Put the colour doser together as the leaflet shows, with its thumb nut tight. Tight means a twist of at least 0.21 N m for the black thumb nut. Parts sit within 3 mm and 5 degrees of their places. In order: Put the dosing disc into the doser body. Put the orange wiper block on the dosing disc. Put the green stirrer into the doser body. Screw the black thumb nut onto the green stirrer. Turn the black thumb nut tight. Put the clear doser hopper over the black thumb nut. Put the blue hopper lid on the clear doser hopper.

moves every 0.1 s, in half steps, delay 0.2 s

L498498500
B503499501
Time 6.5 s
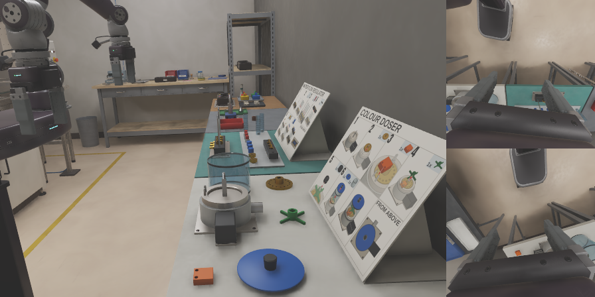C517 R402535430501600500519500598094e348435433 L410526562499600499519501598094e361433530

R498498498 L500498498 B510497503
B521495506
B531493509
L511502494 B541490512
B549488514
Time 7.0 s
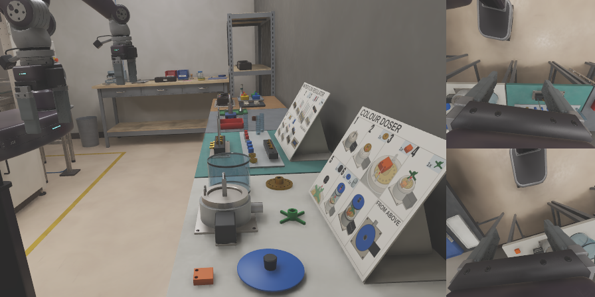C517 R409535428501600500517500598094e357435430 L415525560500600499517501598094e368433527

B556486516
B561485518
B564485519
R502500500 B566485519
B566484519
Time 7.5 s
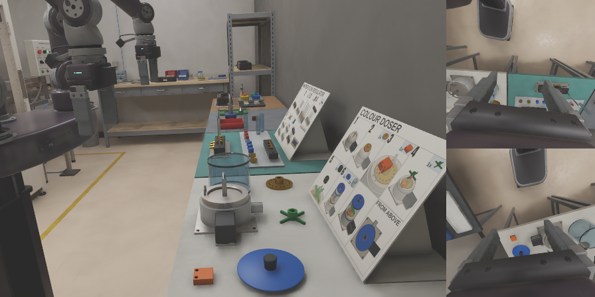C517 R442535420501600500511500599094e388435419 L440526552500600499511501599094e394433517

B564485519
B560486518
B555487516
B547488513
B539490511
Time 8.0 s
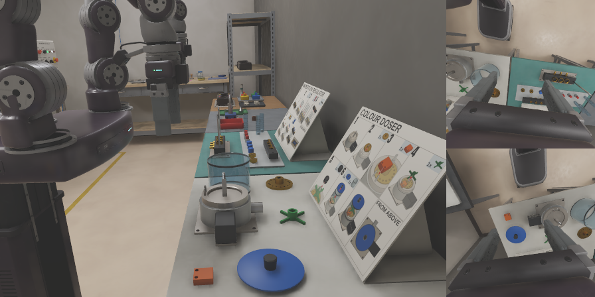C517 R478535414501600500505500600094e424435410 L468526546499600499504501600094e423433508

B530493509
B520495506
B509498503
hold
hold
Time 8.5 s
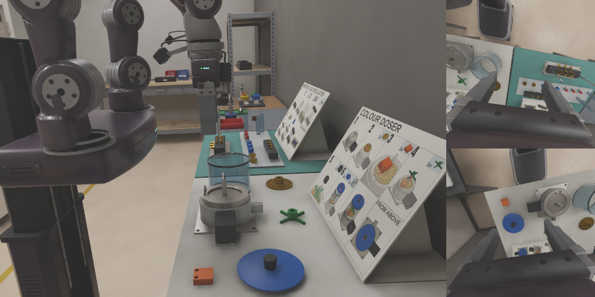C517 R493535412501600500502500600094e439435406 L479526544499600499502501600094e435433504

hold
hold
hold
hold
hold
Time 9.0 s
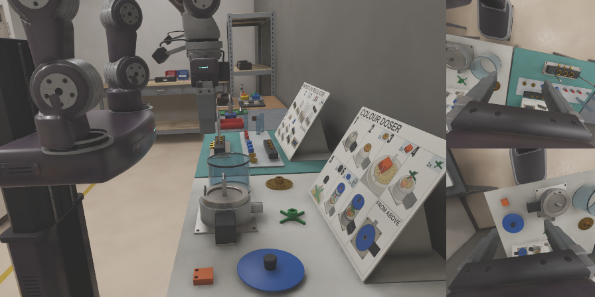C517 R493535413501600500502500600094e439435407 L478526544499600499502501600094e435433504

hold
R493504477 L513514490502504500460
R491510449500500502500 L533534479502508498460
R489516421 L552552466500510498466
R485520405 L565564459500512500500
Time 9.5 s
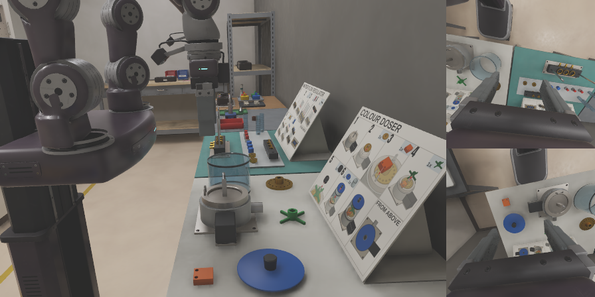C517 R492536410501600500502500600094e439435406 L480528543500600500503500600070e436433505

R486520415 L572570454500514500500
R489514437 L572572454500516498500
R493506465 L571572456499516496500
R496502486 L569570456499514496500
L569570456500514498500
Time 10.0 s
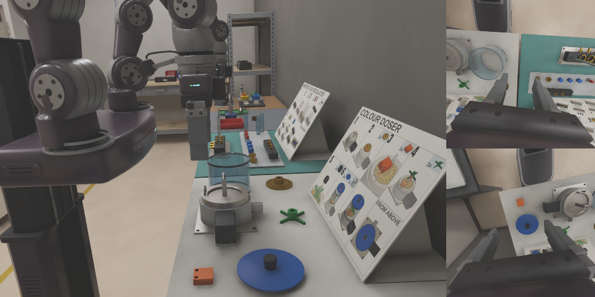C517 R489540390500600501502499600094e441436402 L498546532499600500516500599052e453437512

L571572456498514498500
L571572456497516496500
L569572456499516496500
L569572456500514498500
L569574456500514498500
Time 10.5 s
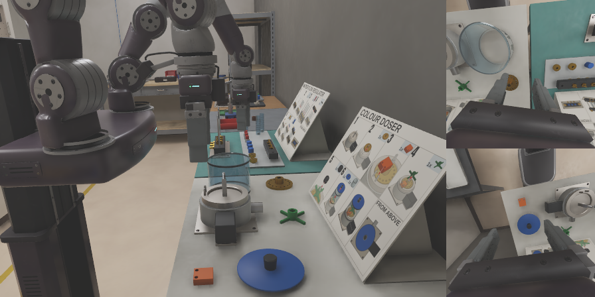C517 R489541389500600500502500600094e442436402 L517566521499600500529500596052e477449512

L567574456499514496500
L567574456499514496500
L563574459500514498500
L554572464500512498500
L535554477497508496500
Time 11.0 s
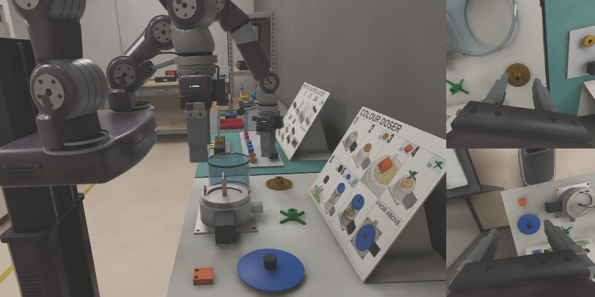C517 R489541389500600500502500600094e441436402 L537588508499600501542500591052e499473505

R496498501 L515532490
L504516497500502498500
L500508500
L500504500
L500504498
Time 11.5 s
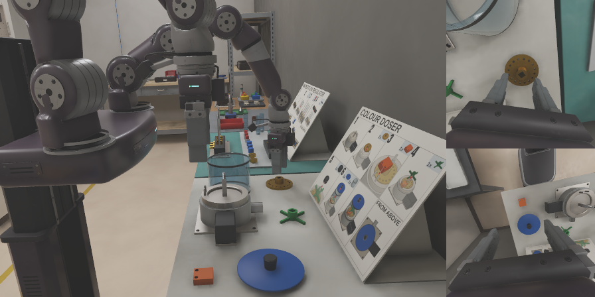C517 R489540389500600500502500600094e441436402 L542597505500600500546500589052e503481504

hold
hold
hold
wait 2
R498498500 L498498500
L496496501
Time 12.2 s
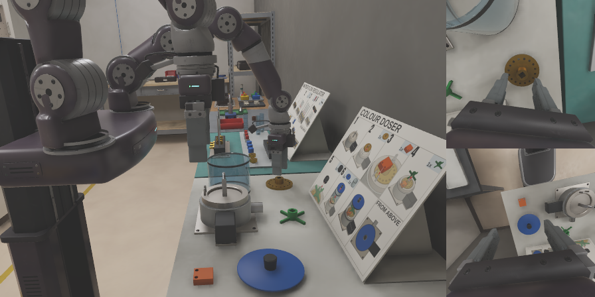C517 R489541389500600500502500600094e441436402 L542598505500600500546500589052e504482504

R496498501
hold
hold
hold
L497512505
L495526507
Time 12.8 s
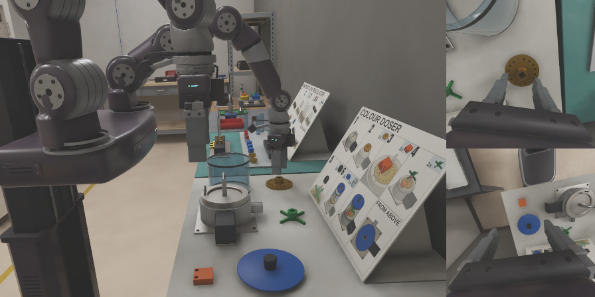C517 R489540389500600500502500600094e441436402 L542597505500600500546500589052e503482504

R498498500 L495536507500498500500
L496534503
L496526501
L498514500
hold
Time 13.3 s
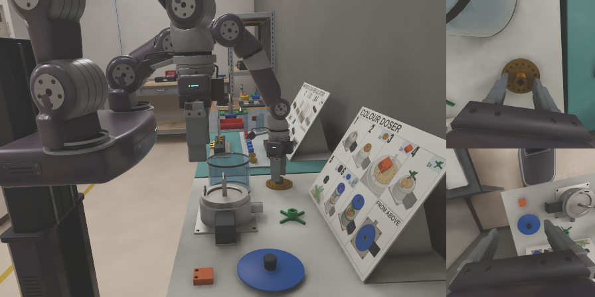C517 R489540389500600500502500600094e441435402 L541605506499600500545500589052e506488505

hold
hold
L498498500500500498464
hold
L498498500500500500500
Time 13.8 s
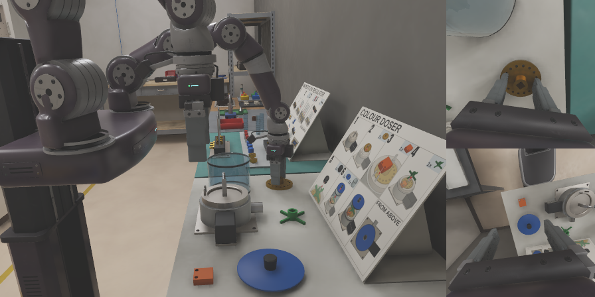C517 R489540389500600500502500600094e441435402 L541606506500600500545500589034e506489505

hold
L498486498
L497464496
L494440483500502500500
L482422460500504500500
L471422437500506500500
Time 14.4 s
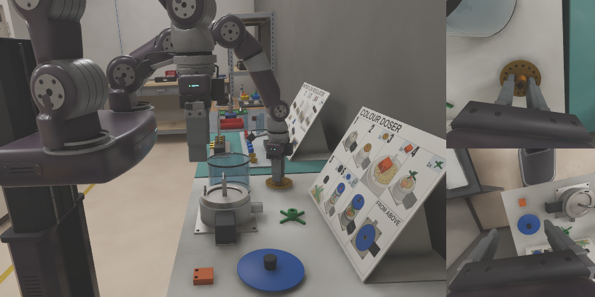C517 R489540389500600500502500600094e441436402 L541602506500600500545500589028e504483504

L463430424500508500500
L458438419500510500500
L454440420498510500500
L449442422498512502500
L443442427500514502500
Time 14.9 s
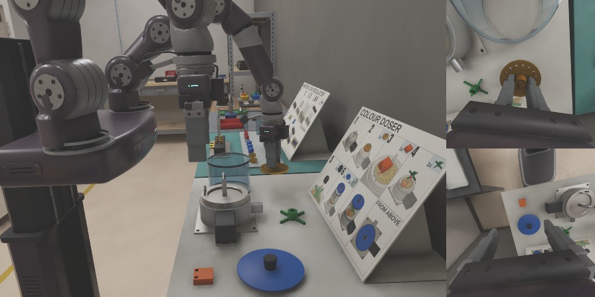C517 R489540389500600500502500600094e441436402 L534585490501600500550499586028e496469494

L436444430500514500500
L428448433498514500500
L422458436498516502500
L419466439498518502500
L417478441500518502500
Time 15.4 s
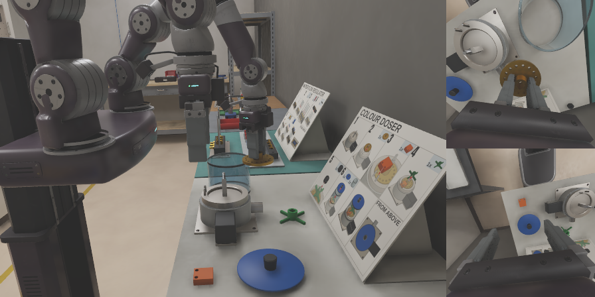C517 R489540389500600500502500600094e441436402 L517570469501600500561499579028e479453481

L417492443500518502500
L433502455498516500500
L460508473498510500500
L482510488
L494508497
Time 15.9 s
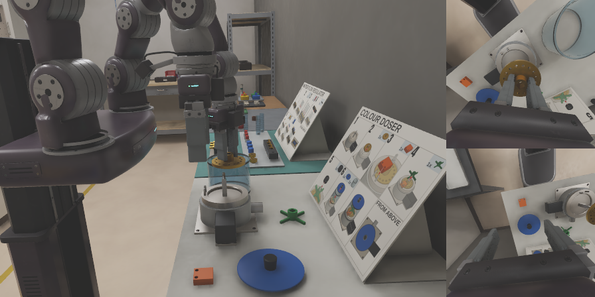C517 R489540389500600500502500600094e441436402 L497568455501600500573499568028e469450473

L496504501
L496502501
hold
hold
L498496502
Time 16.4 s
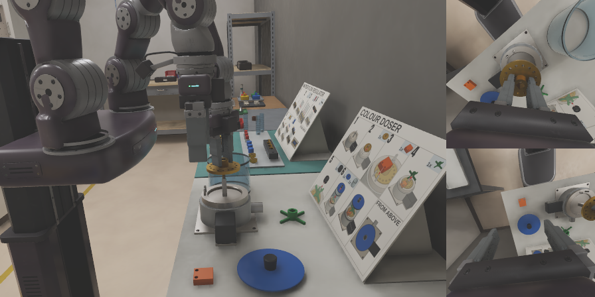C517 R489540389500600500502500600094e441436402 L496570454500600500573500568028e470451472

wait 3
L499498504500502500500
L499500508500504500500
L499504508
L499508504
L498514500
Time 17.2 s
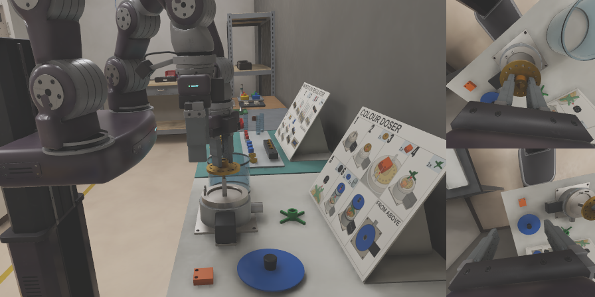C517 R489540389500600500502500600094e441436402 L496571455500600500575500567028e471451472

L498518500
L498520500
L498518502
L498516502
L498514502
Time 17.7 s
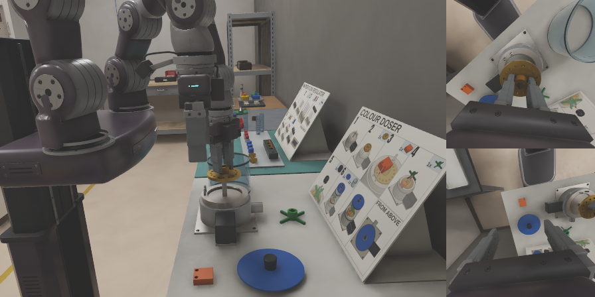C517 R489540389500600500502500600094e441436402 L497576455500600500575500567028e474455470

L496516501
L498516500
L498508502
hold
hold
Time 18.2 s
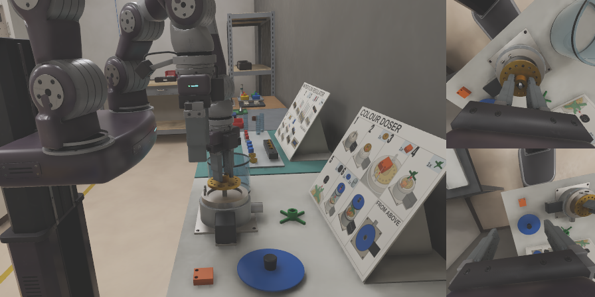C517 R489540389500600500502500600094e441436402 L496582455500600500575500567028e477459468

hold
hold
L498510500
L498524500
Re500502500 L498526502e522522485
Re504494499 L498522502e511506492
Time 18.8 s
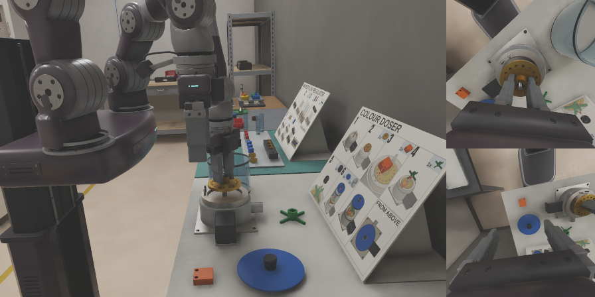C517 R489540389500600500502500600094e441436402 L496584455500600500575500567028e479461467

Re506496499 L498518500e513518492
L498514500
hold
hold
R498498502500500500464 L498502502500500500524
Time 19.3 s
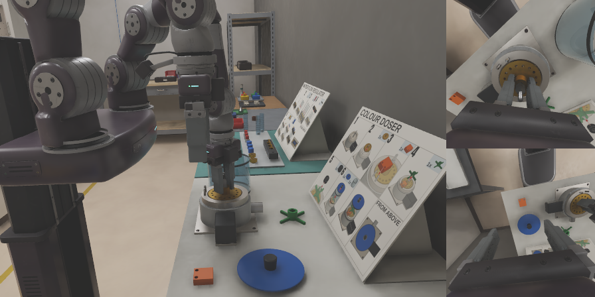C517 R489540389500600500502500600094e442435402 L496590455500600500575500567028e482465465

hold
hold
hold
R496502501 L498494502
R494524503 L498474502
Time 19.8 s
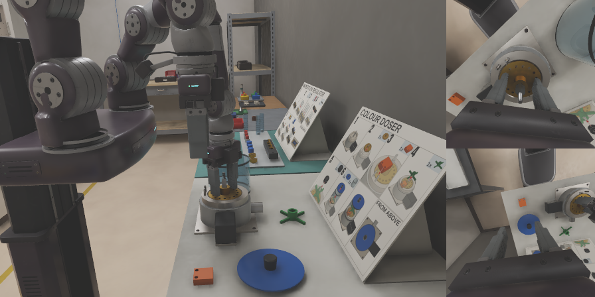C517 R489540389500600500502500600058e442435402 L496590455500600500575500567052e482465465

R495550505500498500500 L498452502
R493578507 L497428505
R491598509500498498500 L498416514500496500500
R491606509500498498500 L500430540500486500500
R491608509500498498500 L500454571500476502500
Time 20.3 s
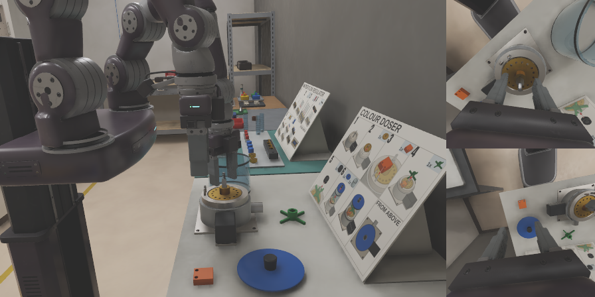C517 R489551390499600500501500600058e450438400 L496581455500600500575500567052e477457468

R491608509500498498500 L503476592500468502500
R491608509 L507490604500464500500
R491606507500498498500e588590482 L509500608502466500500
R491598505e576592483 L509502608502466502500
R493570505e551570491 L509504610502464502500
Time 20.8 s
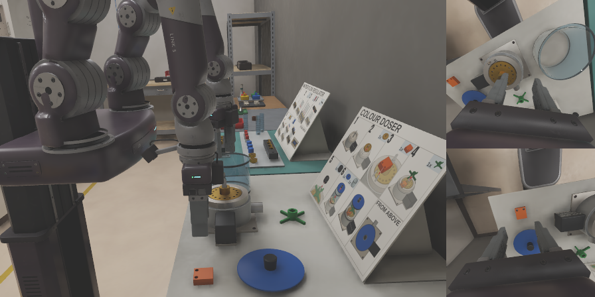C517 R487584392499600500499500600058e480461393 L498569476501600499555501583052e473447487

R494538503 L509506610502466500500
R496518503 L509506610504466499500
R498510500 L509506610504464499500
R500504500 L509506608502466500500
R498502500 L508506602502468500500
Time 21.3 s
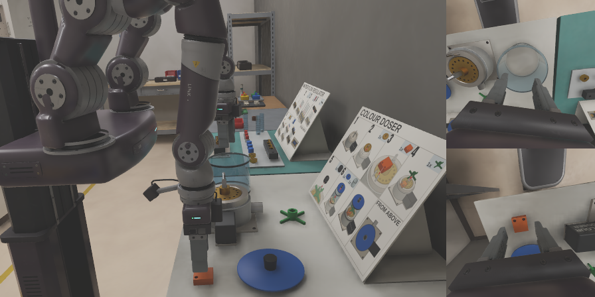C517 R486598392500600500498500600058e488472391 L501571504500600499526501596052e476449505

L508506584504472499500
L505504564504480501500
L501500536502488502500
L498500512502496500500
hold
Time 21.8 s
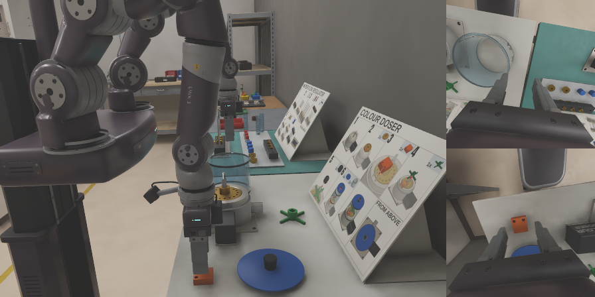C517 R486599392500600500498500600058e488473391 L503572525500600499503501600052e476451516

hold
R500512498
R501524496
R499530496
R498530498
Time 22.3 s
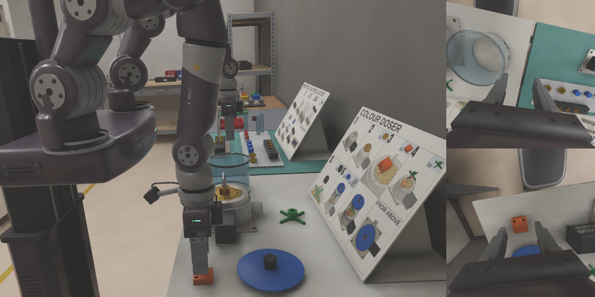C517 R486601392500600500498500600058e490475391 L503573527500600500502500600052e476451517

R500522500
R498512500
R498504500 L498498500
hold
hold
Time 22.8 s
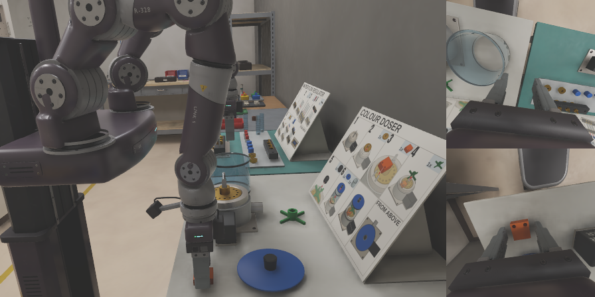C517 R487607392500600500498500600058e492481390 L503573527500600500502500600052e476451517

R498498500498500500465
hold
hold
hold
R498496500
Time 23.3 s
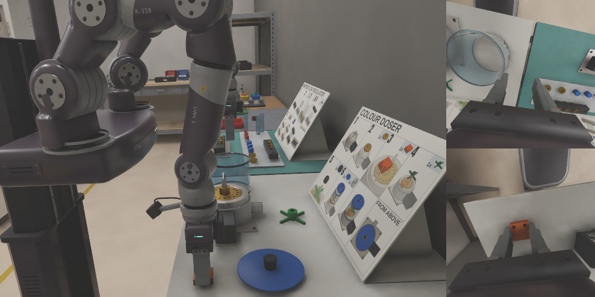C517 R487607392500600499498501600035e492481391 L504573527500600500502500600052e476451517

R498476500
R499454506
R497440533500498498500
R496438561500496500500
R495446581502496500500
R495454594502496502500
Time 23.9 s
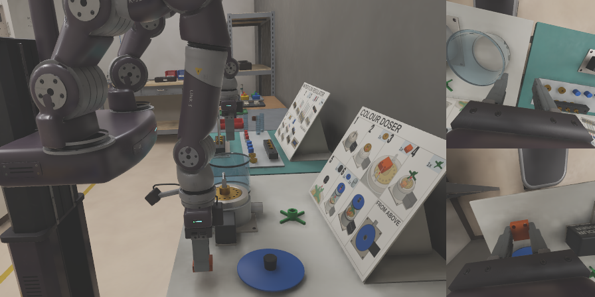C517 R486597396501600499497501600035e487469399 L503573526500600500502500600052e476451517

R498458597502494502500
R498460597502494500500
R495464596502494500500e473466581 Le498500500
R495466596500494500500
R500470587
